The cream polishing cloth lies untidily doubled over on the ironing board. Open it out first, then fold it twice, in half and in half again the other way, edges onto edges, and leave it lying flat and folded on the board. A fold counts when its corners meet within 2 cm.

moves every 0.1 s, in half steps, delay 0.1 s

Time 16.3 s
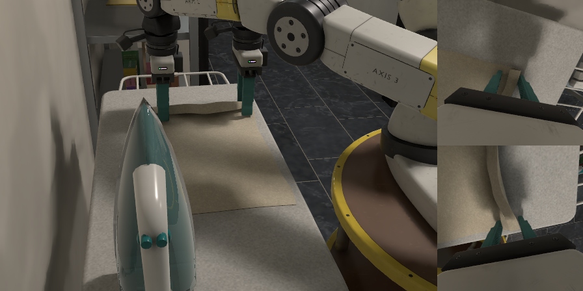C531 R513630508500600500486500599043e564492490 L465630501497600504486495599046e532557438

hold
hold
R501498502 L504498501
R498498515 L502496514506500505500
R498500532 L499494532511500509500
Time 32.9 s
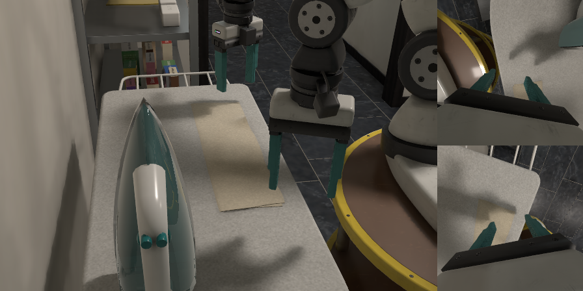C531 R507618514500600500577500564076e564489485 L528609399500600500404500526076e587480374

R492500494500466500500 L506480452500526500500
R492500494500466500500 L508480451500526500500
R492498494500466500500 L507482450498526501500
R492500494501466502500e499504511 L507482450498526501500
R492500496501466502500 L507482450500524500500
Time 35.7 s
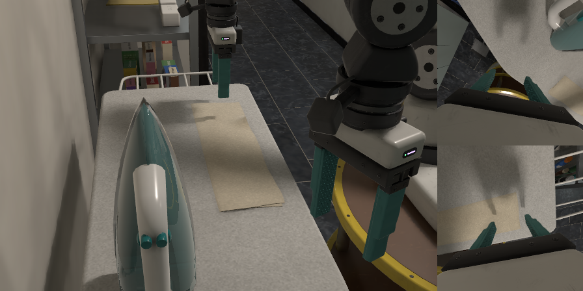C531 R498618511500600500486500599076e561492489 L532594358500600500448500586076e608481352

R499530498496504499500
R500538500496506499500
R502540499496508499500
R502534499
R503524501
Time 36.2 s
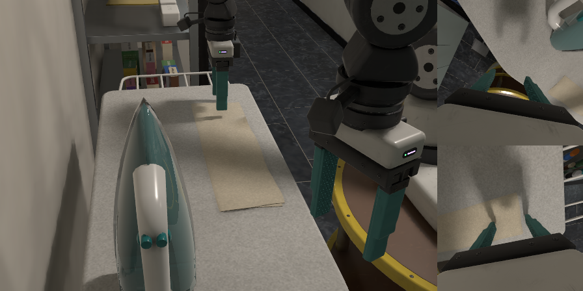C531 R498628511501600497491503599076e557496493 L532594358500600500448500586076e608481352

R502518499500502500500
R501514497500502500487
hold
R503506495498500501475
R502506493
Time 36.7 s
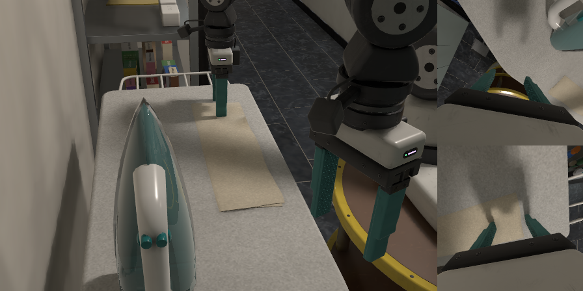C531 R498631511501600497492503600065e554498495 L532594358500600500448500586076e608481352

R503504495498500501490
R503504495496500499490
R505504494496500499490
R504504492496500501490
R503504491496500499490
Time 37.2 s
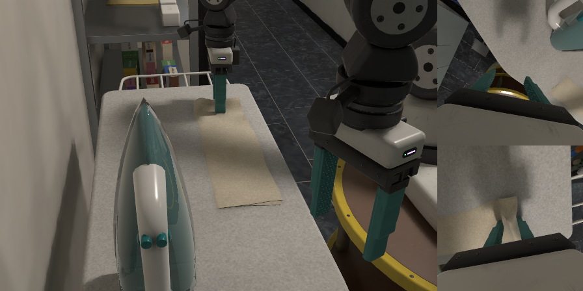C531 R498631510501600494492506599033e555498496 L532594358500600500448500586076e608481352

R503504489496498499490
R503504491496498499490
R503504491496500499490
R503504495498500501491
R503504497500500500492
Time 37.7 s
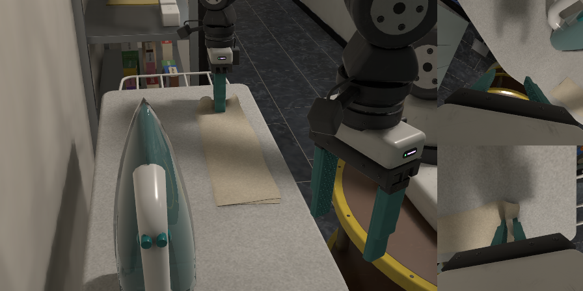C531 R498631509501600491491509599010e555499497 L532594358500600500448500586076e608481352

R504506499500500500495
R504506499
hold
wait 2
R503506497500500500490
hold
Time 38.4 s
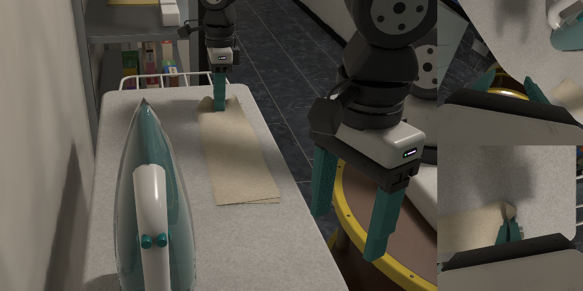C531 R498631509501600491491509599004e555499497 L532594358500600500448500586076e608481352

R505506496
R505504496
R505494494504500501500
R504484492509500501500
R502478493511500501500
R503478497511500501500
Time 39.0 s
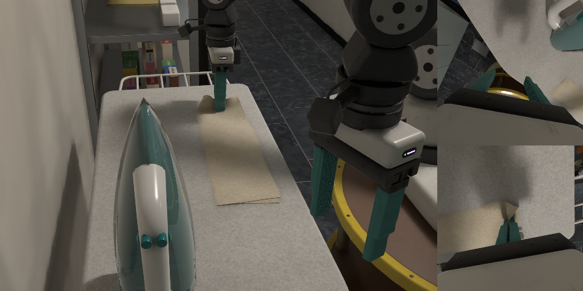C531 R498629508500600495491505599003e556497494 L532594358500600500448500586076e608481352

R503486497
hold
R502498499502500499500
hold
hold
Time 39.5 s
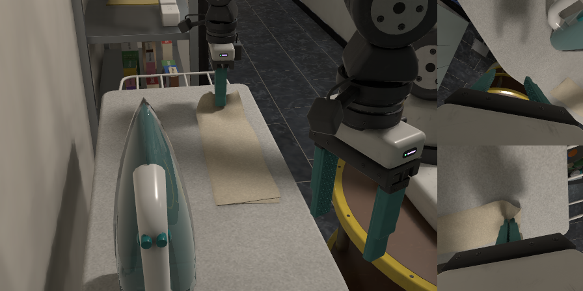C531 R498626508500600500491500600003e557495491 L532594358500600500448500586076e608481352

R502500499
R502504499496500499500
R502510499491500499500
R502514499487500500500
R502514499485500500500
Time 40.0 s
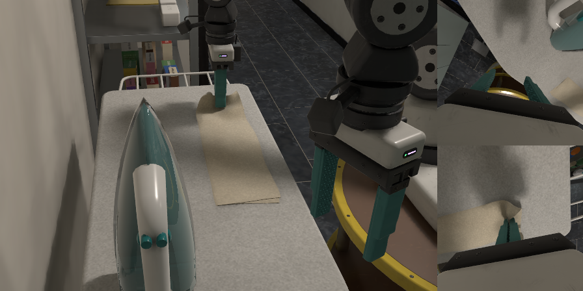C531 R498628508501600497491503600003e556496492 L532594358500600500448500586076e608481352

R502512499487500500500
R502508499491500499513
R502504499494500500500
R503502501494500500523
R502500506
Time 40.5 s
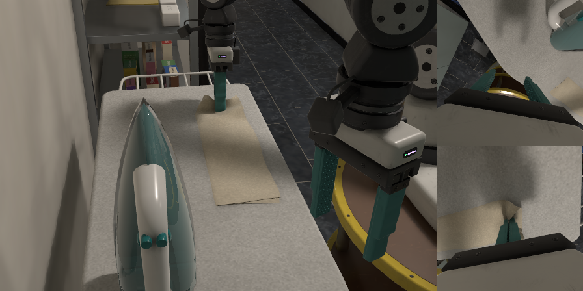C531 R498630508501599486491514599003e555499498 L532594358500600500448500586076e608481352

R502502514498500501519
R502502514
R500504515500502500509
R501502516
R503504516
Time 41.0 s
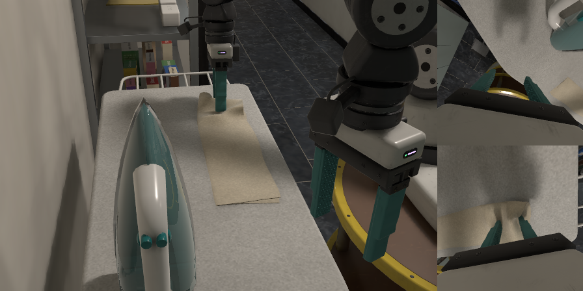C531 R498629510501599484491516598045e556500499 L532594358500600500448500586076e608481352

R502504514
R502504514502500499500
R502504512
R502500508500500500531
R502486512503500501500
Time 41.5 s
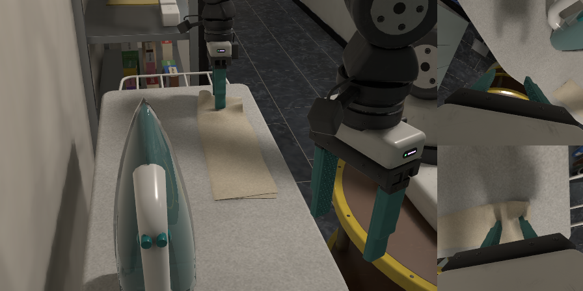C531 R497629513502599485492515598045e555501500 L532594358500600500448500586076e608481352

R501472516504500501500
R498462515511500501500
R498462513520500502500
R499470511520500502500
R500478506513500502500
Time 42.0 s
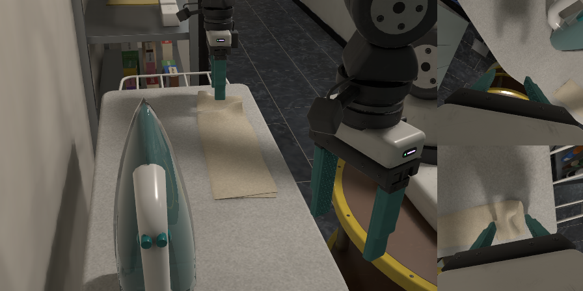C531 R497623517500600493491507599076e558497496 L532594358500600500448500586076e608481352

R499488504506500500500
hold
R502498499
hold
R501498497501500502460 L503500501500500500460
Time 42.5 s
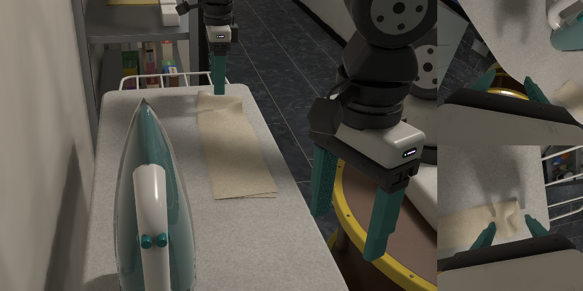C531 R497620518500600499491501600076e559495493 L532594358500600500448500586076e608481352

R503500497500500500460 L501504510500502500460
R503500497502500499460 L498508521500504500460
R503500495 L494512535500506500500
R504500492 L491518551500508500460
R506502492500500500460 L488526569500510500465
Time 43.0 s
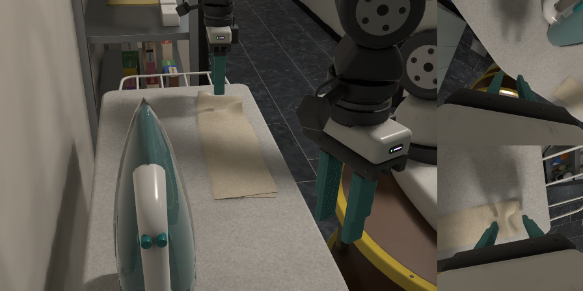C531 R497620517500600500491500600053e559495492 L531596364500600500451500587036e606481354

R505502490500500500460 L485530584501512502500
R505502490500500500464 L484532591501514502500
R507502489 L485534593500516500500
R507502487 L483534593502516499500
R505500488 L483534593503514501500
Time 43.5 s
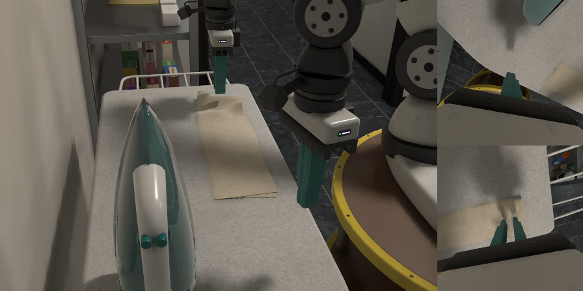C531 R498621515500600500491500600006e559494491 L526605388501600499463501593000e592480367

R505500488 L483534593503514501500e449510571
R507502487 L483534593503514501500
R507502487 L481534594501514502500
R507502487 L483534591500514500500
R505502488 L484532589503514501500
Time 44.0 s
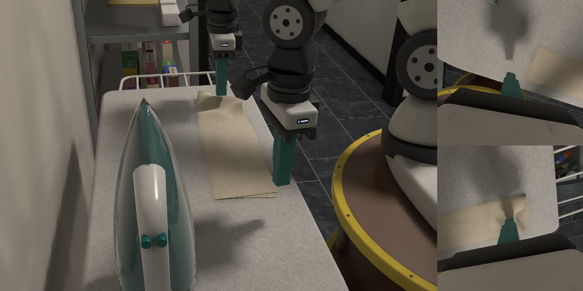C531 R499622512500600500491500600000e559493490 L521615414500600499476501597000e578483386

R505502490 L486530582503514501500
R505504490 L489530560502510499500
R504508492 L493530538503506501500
R505512494 L497530518
R505512496e495508512 L502530506
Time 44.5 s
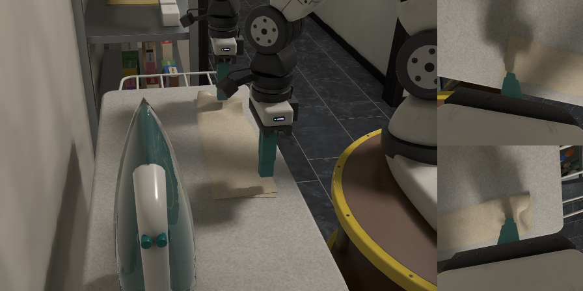C531 R499624510500600500491500600000e559493490 L517624432500600499485501599000e568490401

R505512496 L502530499500500500500
R503512497 L501526497
R502512499 L501516491
R502510506 L504504486
R500510508 L505502482
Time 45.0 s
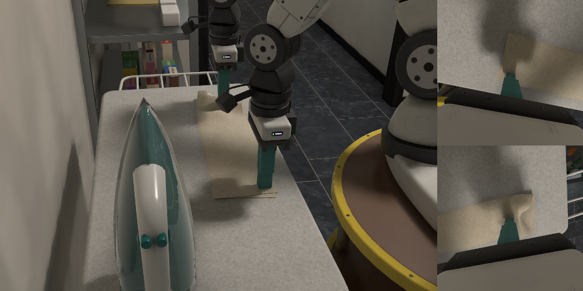C531 R500628510500600500491500600000e558495492 L517630432500600500486500599000e564493404

R501508510 L504502480500500500500
R498504521
R498500534
R497500543
R496498547
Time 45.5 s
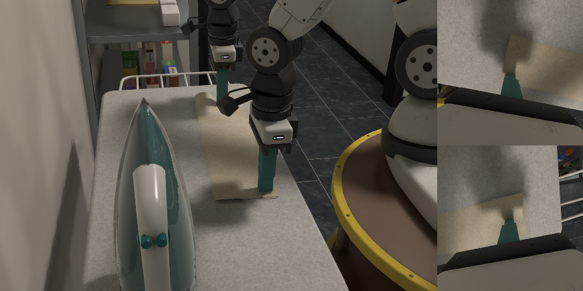C531 R499630516500600500491500600000e556497495 L517630429500600500486500599000e564492402

R496498547
R496496547501500502540
R497482537501500502540
R498464520502500499540
R500456487502500499540
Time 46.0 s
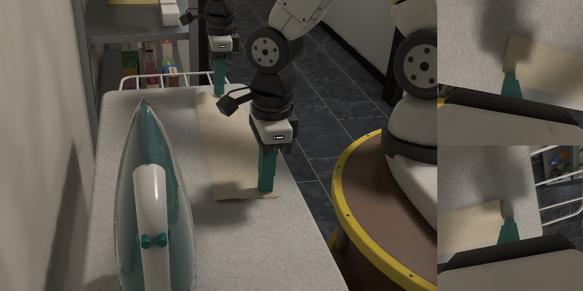C531 R497628528500600500491500600010e556500500 L517630429500600500486500599000e564492402

R504456459500500500540
R506470452500500500536
R506486460
R504494478
hold
